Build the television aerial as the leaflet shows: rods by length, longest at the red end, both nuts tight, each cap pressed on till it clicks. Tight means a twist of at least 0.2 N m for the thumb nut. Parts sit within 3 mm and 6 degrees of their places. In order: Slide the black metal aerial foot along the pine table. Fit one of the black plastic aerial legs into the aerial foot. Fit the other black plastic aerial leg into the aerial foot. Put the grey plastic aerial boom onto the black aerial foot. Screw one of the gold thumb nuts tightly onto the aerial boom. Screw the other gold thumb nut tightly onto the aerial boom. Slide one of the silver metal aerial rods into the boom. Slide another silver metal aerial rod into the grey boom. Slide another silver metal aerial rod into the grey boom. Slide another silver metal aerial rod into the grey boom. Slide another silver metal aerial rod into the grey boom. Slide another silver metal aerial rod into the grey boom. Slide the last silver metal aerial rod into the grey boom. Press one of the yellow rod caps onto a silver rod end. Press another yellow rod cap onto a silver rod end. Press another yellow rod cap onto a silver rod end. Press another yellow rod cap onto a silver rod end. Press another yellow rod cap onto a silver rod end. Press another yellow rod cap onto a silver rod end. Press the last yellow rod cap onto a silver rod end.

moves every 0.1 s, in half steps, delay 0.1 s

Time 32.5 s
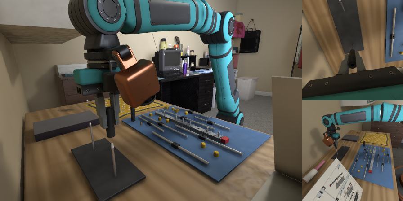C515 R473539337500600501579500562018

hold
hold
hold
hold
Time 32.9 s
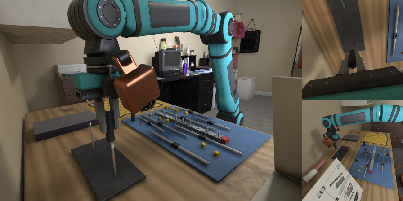C515 R473541336500600500579500562018

R502498501
R507500502
R507500504
R507502504
R505504503
R502508501
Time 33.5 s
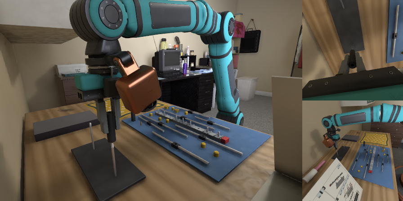C515 R474541336500600500579500562018

R502510501
R502510501
R502510501
R502510501
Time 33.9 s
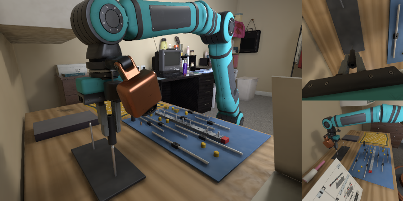C515 R474543337500600500579500562018

R502512501
R502496501
hold
R502486501
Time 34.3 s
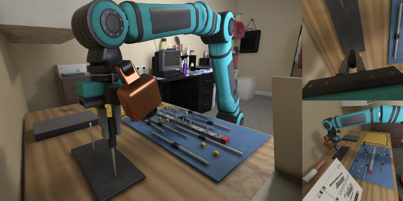C515 R474545337500600500579500562018

hold
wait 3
R502496499
R501498498
hold
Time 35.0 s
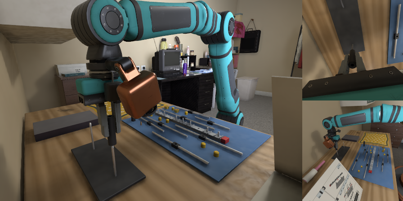C515 R474543337500600500579500562018

R502500499
R504504501
R504510501
R504512501
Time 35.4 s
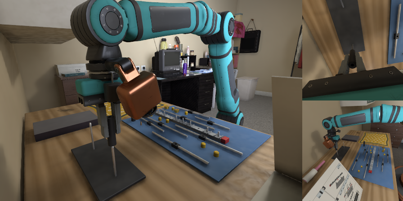C515 R474544336500600500579500562018

R504514501
R504514499
R504514499
R504514499
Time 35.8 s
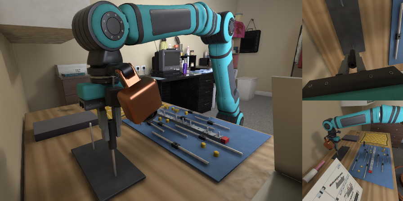C515 R474546336499600500579500562018

R502496501500500500500
hold
hold
hold
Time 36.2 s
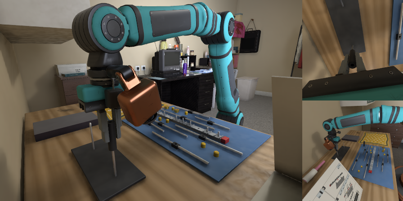C515 R474546336499600501579500562018

R504496499
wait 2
R502498499
R502500499498500499500
hold
R502502501
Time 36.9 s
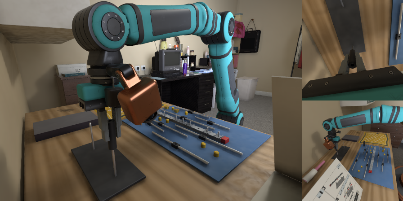C515 R474546336499600501579500562018

R502506501
R502510501
R502514499
R504512499
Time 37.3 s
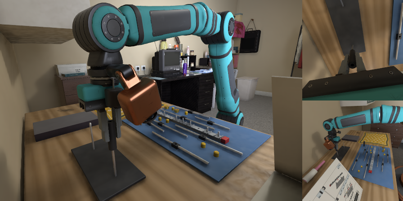C515 R474547337499600500579500562018

R504512499
R504512499
R504514499
R504514499
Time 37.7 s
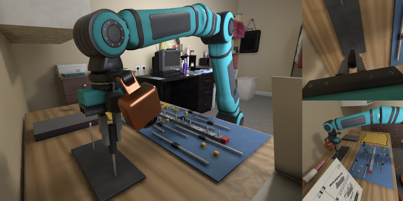C515 R474549336499600500579500562018

R504514499
R502514499
R502514499
R502516499
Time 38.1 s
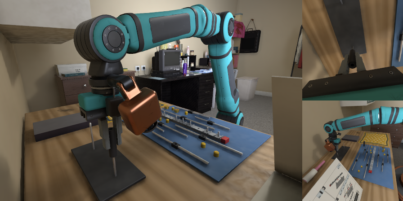C515 R474552336499600500579500562018

R502516499
R502516499
R502514499
R502514499
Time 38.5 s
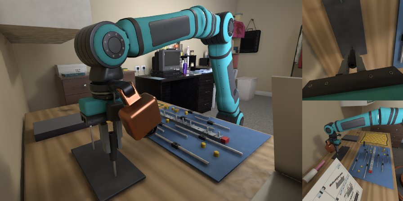C515 R474554336500600500579500562018

R502514499500500500500
R502514499
R504514499
R504514499
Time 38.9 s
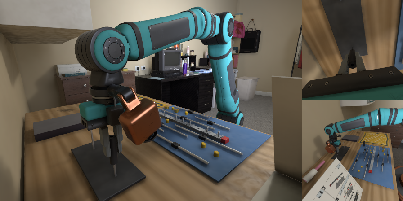C515 R474556336500600500579500562018

R504516499
R504516499
R504516501
R504514501
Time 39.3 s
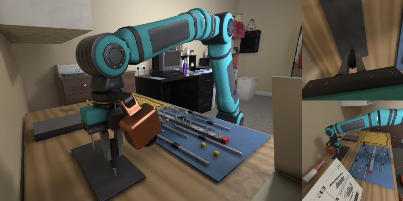C515 R474559336500600500579500562018

R504514501
R504514499
R504514499
R504514501
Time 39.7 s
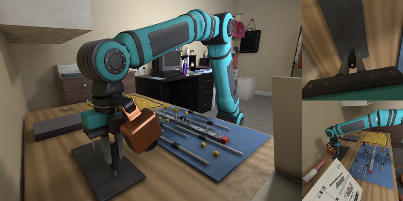C515 R474561337500600500579500562018

R504514501
R504514501
R504514501
R504514501
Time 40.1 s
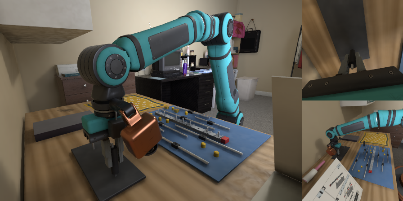C515 R474564337500600500579500562018

R504514499
R502514499
R502514499
R502512499
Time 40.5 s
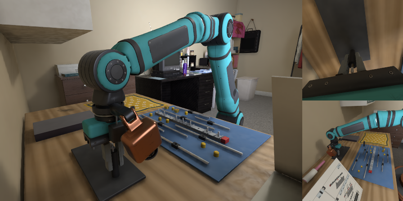C515 R474566337500600500579500562018

R502512499
R502498499
hold
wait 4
R502498501500500500522
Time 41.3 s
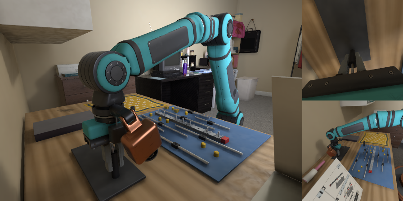C515 R474567336500600500579500562018

R502500501
hold
R502498501
hold
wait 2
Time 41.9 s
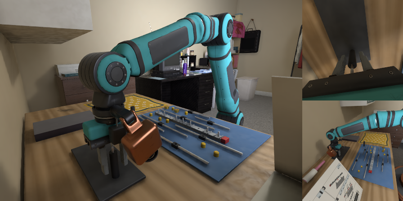C515 R474567336500600500579500562040

hold
R500486500
R500472500
R501446502
R501420502
R501394504
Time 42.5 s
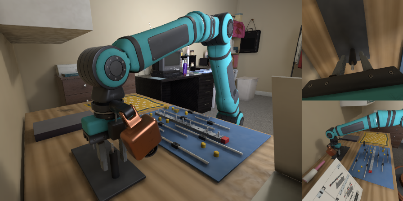C515 R474563336500600500579500562040

R502378506
R500376525
R501384549
R502412584
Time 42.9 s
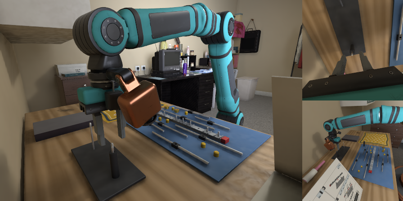C515 R474546338500600500579500562040

R501444612
R504472628
R506488635
R507494639
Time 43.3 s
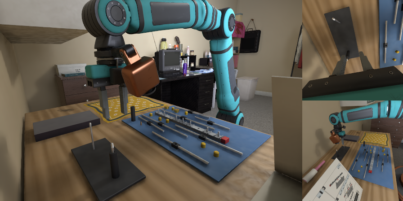C515 R474537353500600500579500562040

R505496642
R503498642
R503500642
R503500642
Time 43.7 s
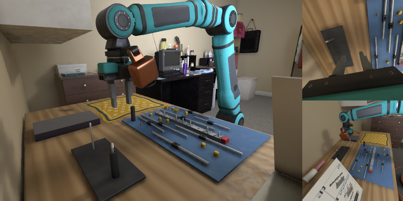C515 R474537374500600500579500562040

R505500642
R505500642
R505500642
R506500643
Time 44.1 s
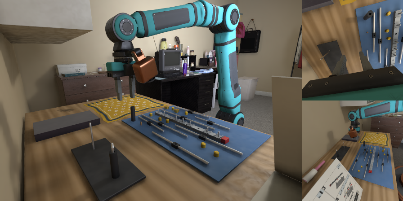C515 R475538395500600500579500562040

R504502644
R505512640
R504530629
R503554596
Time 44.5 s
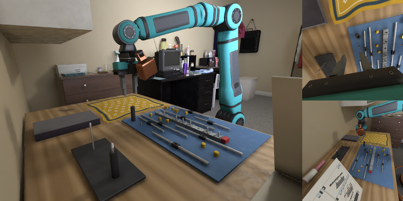C515 R475539416500600500579500562040

R502572562
R502570529
R502556514
R502532506
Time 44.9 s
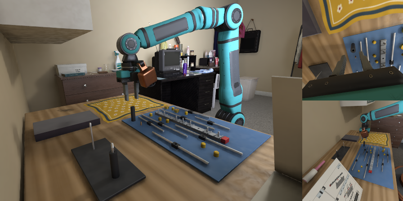C515 R475549426500600500579500562040

hold
hold
hold
hold
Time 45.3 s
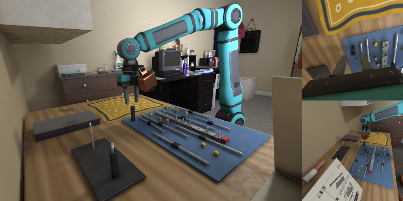C515 R475552427500600500579500562040

R504504501
R504510501
R504522501
R504532501
R504544501
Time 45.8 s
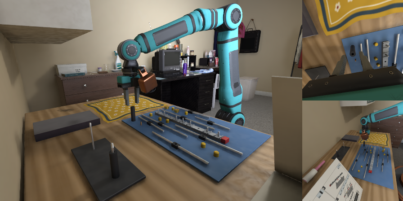C515 R475554427500600500579500562040

R504554501
R504556499
R504554499
R504542499
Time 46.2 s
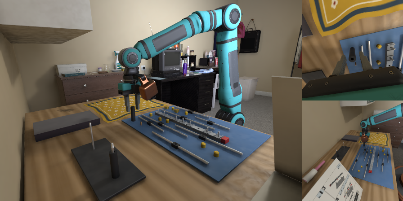C515 R475562427500600500579500562040

R504530501
hold
hold
hold
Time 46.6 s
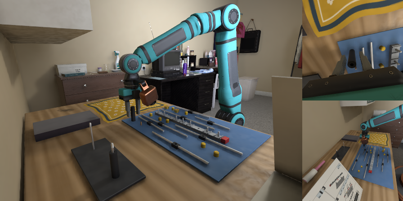C515 R476567427500600500579500562040

hold
R502498499498500501460
hold
hold
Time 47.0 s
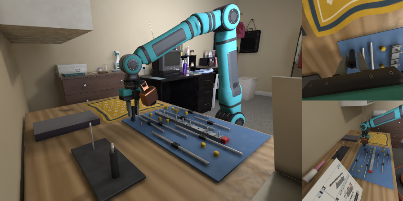C515 R476567427500600500579500562019

hold
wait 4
R502486499
R502474499
R502448501
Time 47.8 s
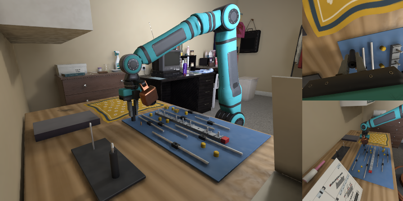C515 R476567427500600499579500562018

R502424501
R502398501
R499380496
R490374480
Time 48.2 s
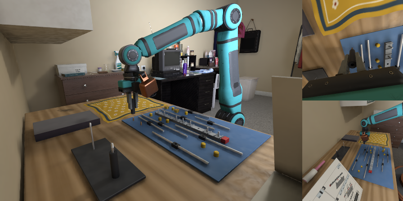C515 R476556427500600499579501562018

R482378457
R468408428
R458438406
R451468387
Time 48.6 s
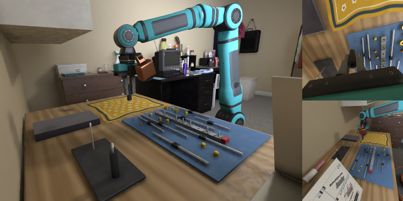C515 R472539420500600500579500562018

R448488377
R447496373
R446498372
R446498370
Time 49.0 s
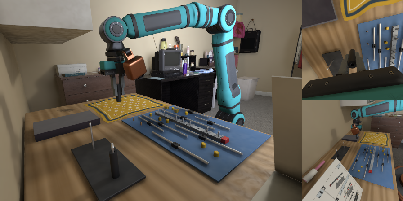C515 R464537403500600500579500562018

R446496370
R446494370
R447494373
R454504384
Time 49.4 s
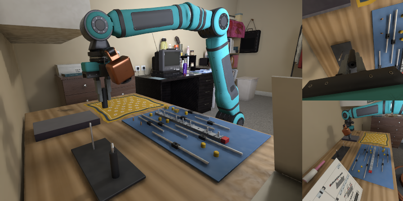C515 R456537383500600500579500562018

R461516401
R475524432
R488526462
R498520484
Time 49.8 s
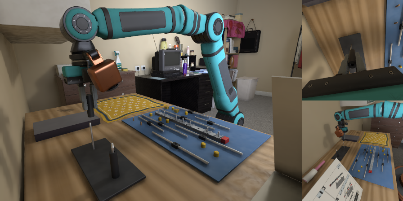C515 R449539369500600500579500562018

hold
hold
hold
hold
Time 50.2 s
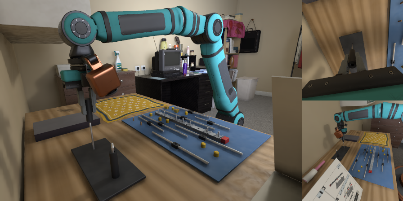C515 R449541368500600499579500562018

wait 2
R501498502
R501500502
R501502502
R501504502
R502506501
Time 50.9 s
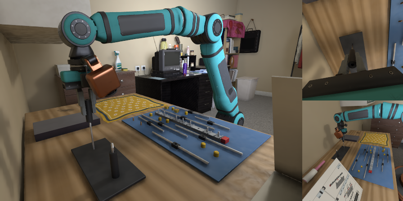C515 R449542368500600499579500562018

R502508501
R504510501
R504512501
R502514501
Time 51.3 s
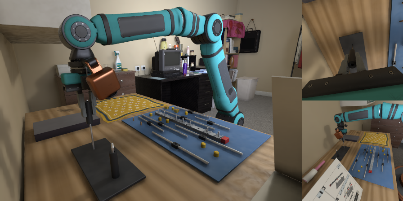C515 R449544368500600499579500562018

R501514502
R501514502
R501514502
R501514502
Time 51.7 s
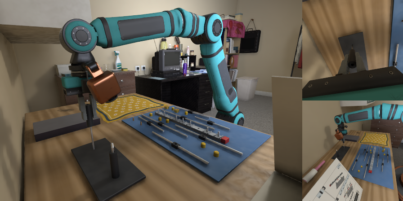C515 R449546368500600499579500562018

R500514500
R500514500502500501500
R502512499
R502512501
